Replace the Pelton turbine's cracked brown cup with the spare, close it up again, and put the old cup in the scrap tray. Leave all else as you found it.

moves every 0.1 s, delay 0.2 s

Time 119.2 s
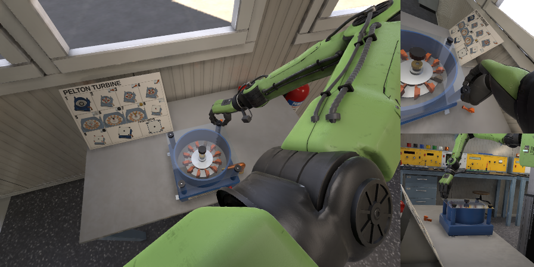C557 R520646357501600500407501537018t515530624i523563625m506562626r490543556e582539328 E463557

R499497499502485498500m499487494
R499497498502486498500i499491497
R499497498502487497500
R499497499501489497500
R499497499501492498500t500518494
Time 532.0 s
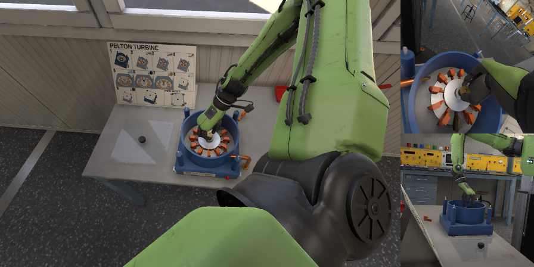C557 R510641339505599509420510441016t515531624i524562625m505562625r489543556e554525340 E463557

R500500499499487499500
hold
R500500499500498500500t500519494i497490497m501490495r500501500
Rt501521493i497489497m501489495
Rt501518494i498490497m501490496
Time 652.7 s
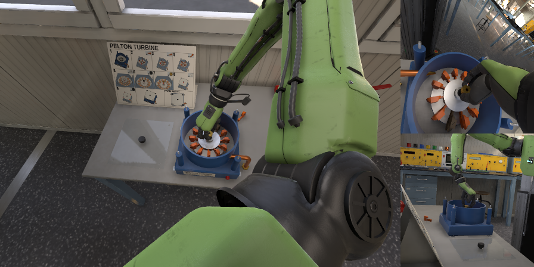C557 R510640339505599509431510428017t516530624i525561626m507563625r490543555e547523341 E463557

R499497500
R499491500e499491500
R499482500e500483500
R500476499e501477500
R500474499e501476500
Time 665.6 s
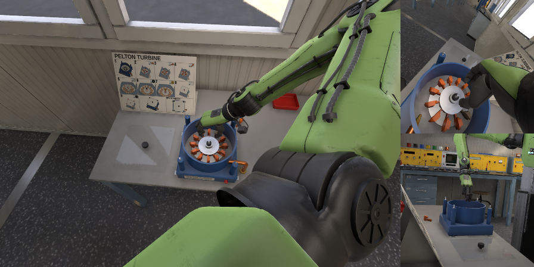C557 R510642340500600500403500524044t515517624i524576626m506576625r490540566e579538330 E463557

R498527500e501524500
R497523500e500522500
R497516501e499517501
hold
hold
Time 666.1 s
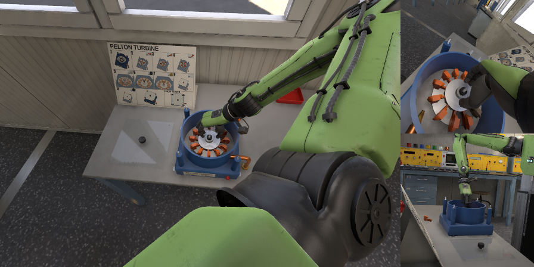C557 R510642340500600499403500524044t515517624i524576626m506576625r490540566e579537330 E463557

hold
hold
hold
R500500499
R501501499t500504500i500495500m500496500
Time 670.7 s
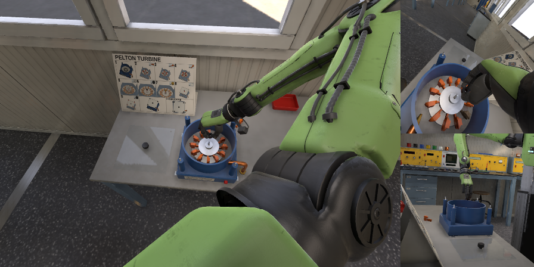C557 R510642339500600499403500524012t515532624i525558626m506561625r489543556e579536330 E463557

R500500501502503499500
R501500502504505498500
R501498502506506498500
R503497503507509497500
R505496503508511496500
R507496504509512496500
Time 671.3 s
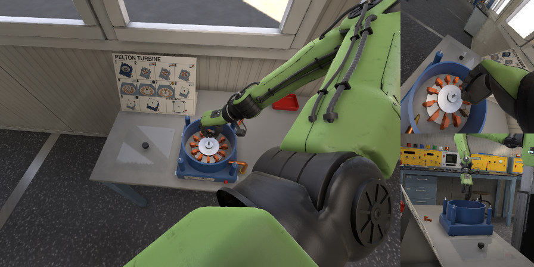C557 R510642341503600506405501531012t515532624i525558626m506561625r489543556e580537329 E463557

R509495505510513496500t503513496i497491496
R512494504510515495500
R514493503509515495500
R516493502508515496500
R518494503507515496500
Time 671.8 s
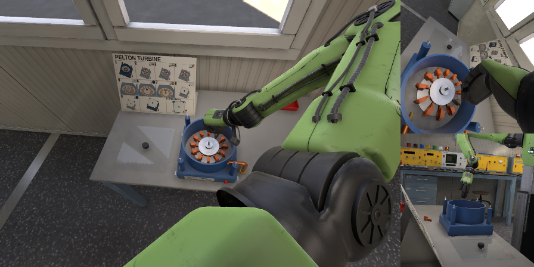C557 R515639344514597520416501554012t516532624i524558625m506560625r489543556e583540327 E463557

R520495503506515496500
R521495503506516497500
R522496502506516497500
R524498501505516497500
R526501501504517498500
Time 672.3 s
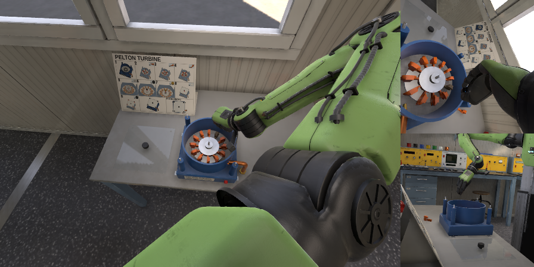C557 R526637346527593526434498575012t516532624i523558625m506560625r489543556e588545324 E463557

R526503500504517499500e505506495
R527505499503517499500e505506495
R528507499503517499500e505507494
R530511499502517500500e504506495
R531515499502517501500
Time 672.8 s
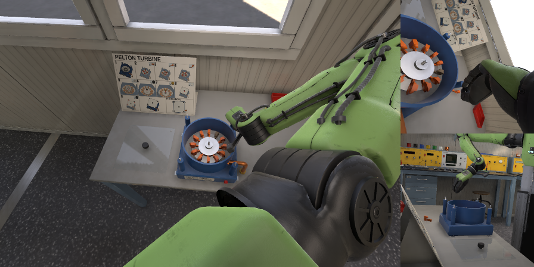C557 R540638346537590522460494592012t516532624i523558625m506560625r489543556e592549320 E463557

R532518500501517502500e509510490
R531520500501517503500t501513496i499491497e520521476
R531522499500517504500
R531524498500516505500
R529524499500514505500
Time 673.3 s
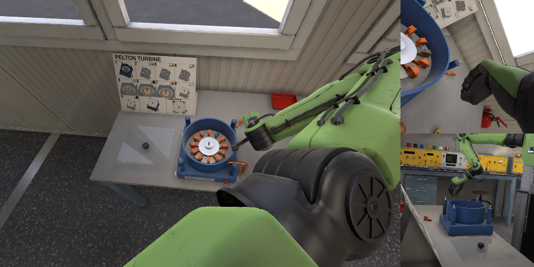C557 R557647346539591512491491599012t516532624i524558625m506560625r489543556e599557311 E463557

R528524500500513505500
R528525499500513506500
R529525498500513507500
R530525498500513508500
R530525499501513508500
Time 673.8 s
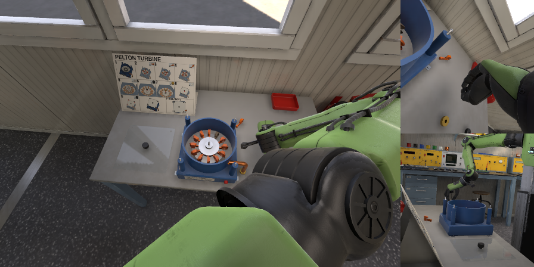C557 R572660345531595503518491598012t515532624i524558625m506560625r489543556e604563302 E463557

R530525499501512509500
R530524499501512510500
R530522499501512510500
R527519499502511510500
R520515500502509509500
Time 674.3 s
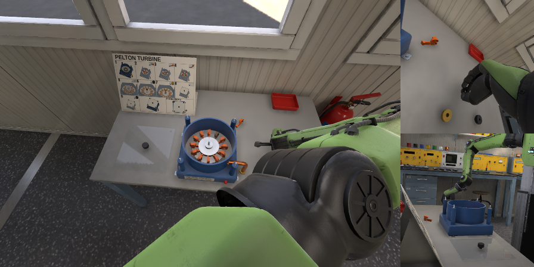C557 R586673344517599498539495592012t515532624i524558625m506560625r489543556e606566295 E463557

R514511500501507508500
R509507501501505506500
R506504501501503503500
R502502501501502502500
hold
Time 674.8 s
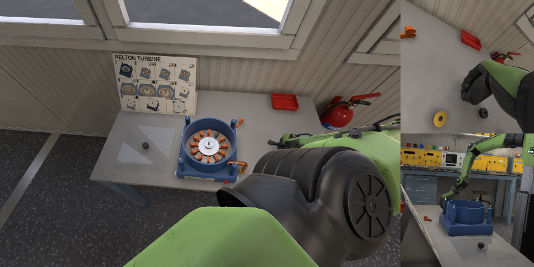C557 R596680344500600499553500585012t515532624i524558625m506560625r489543556e607570290 E463557

R499499500500500500500
hold
R500500499
R500505499e500506499
R500511500e500512499
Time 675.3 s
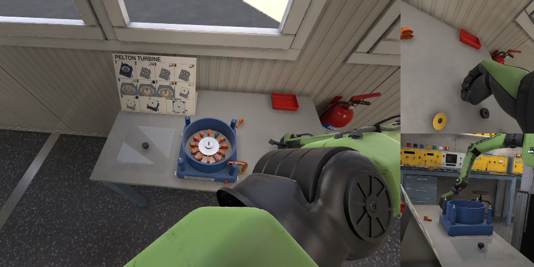C557 R596680344499600500554500584012t515532624i524558625m506560625r489543556e607570290 E463557

R500515500e500515501
R500512501e500512502
hold
hold
hold
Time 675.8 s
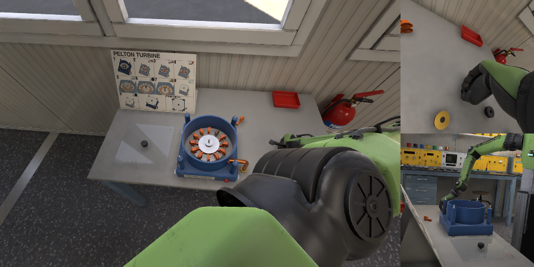C557 R596681344499600500554500584012t515532624i524558625m506560625r489543556e607570290 E463557

R500500499
hold
Rt502509498i499495499m500496499
Rt500502500i500499500m500499500
Rt500499500i500501500m500501500
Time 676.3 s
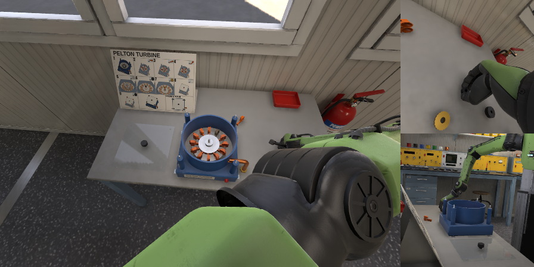C557 R596681344499600500554500584012t515532624i524558625m506560625r489543556e607570290 E463557

Rt500498500i500502500m500502500
Rt500497499i500504499m500504499
Rt500495500i500507500m500506500r500500501
Rt500487500i499516500m500513500r500499505
Rt500490500
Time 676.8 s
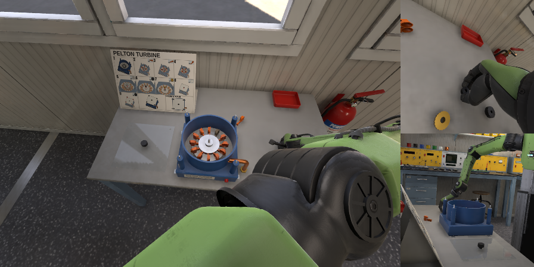C557 R596681344499600500554501584021t515528624i525563625m506565625r489543556e607570290 E463557

Rr501499505
Rt500498500m500503500r501499505
Rr500499505
hold
hold
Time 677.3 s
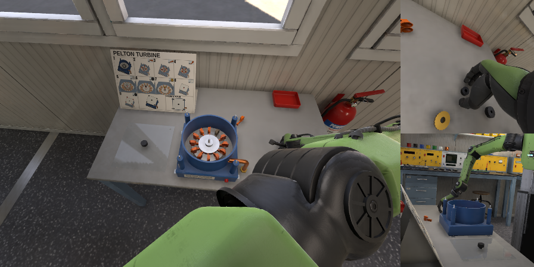C557 R596681344499600500554500584044t515517624i524576626m506576625r490541564e607570290 E463557

hold
R499499500
R499494500e500494500
R500487500e500488499
R500483499e500484498
R500487499e500488498
hold
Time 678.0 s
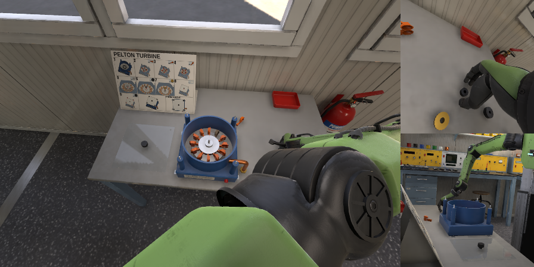C557 R596680344499600500554500584044t515517624i524576626m506576625r490541566e607570290 E463557

hold
hold
hold
hold
R498498500500499499500
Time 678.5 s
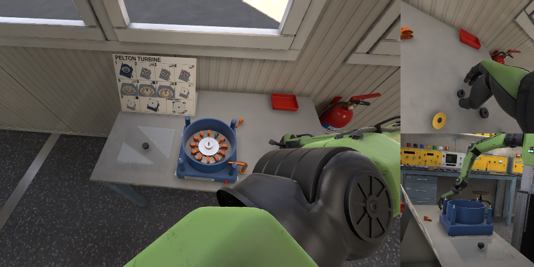C557 R596681344499600500554501584044t515517624i524576626m506576625r490541566e607570290 E463557

R496497501499497498500
R494495502499495496500
R493492503499493494500t500499500m500501500
R489488504499491491500
R486486505498489490500i500501500
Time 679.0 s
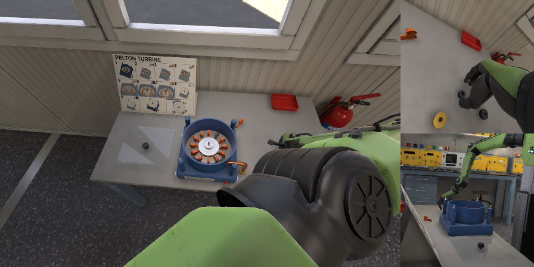C557 R594679344504600499550499587044t515517624i524576626m506576625r490541566e607569292 E463557

R482484505498487489500
R480483505498487489500
R478481505498487489500
R477479504498486489500t500499500i500501500m500501500
R475478502498486489500
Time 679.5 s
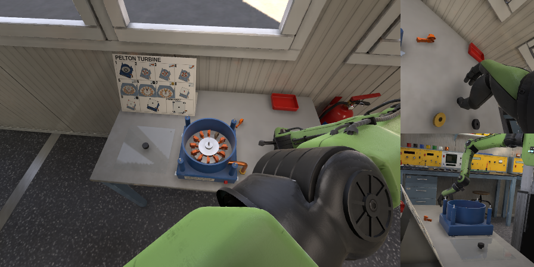C557 R586671347523597499530495595046t515517624i524577626m507577625r490541566e605564299 E463557

R472478501498486490500
R470477500499486490500
R470476500499485491500t500499500i500501500
R470475498499485492500
R468475497499486493500m500501500e493492512
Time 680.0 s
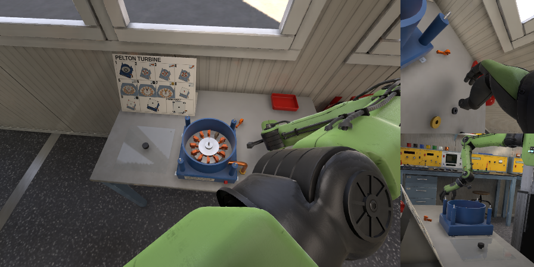C557 R573659348541591504503494600047t515516624i524578626m507578625r490541566e601559307 E463557

R468476496499486494500
R469477496500486496500t500499500e487487518
R471479496500487497500e474474534
R472483496499488499500
R471485497499488500500i500501500m500501500e483485517
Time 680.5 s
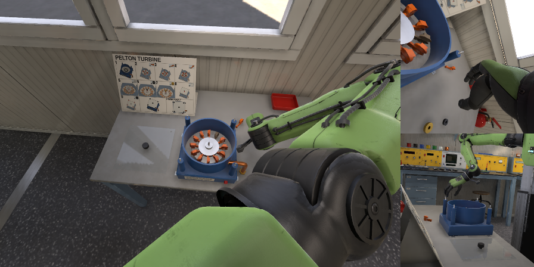C557 R556646347548586516476496597049t515515624i524579626m507579625r490541566e593551319 E463557

R469485496498486501500
R466486496497484502500t500499500
R465488497497484504500
R467492497496483505500i500501500m500501500
R469497498495483506500
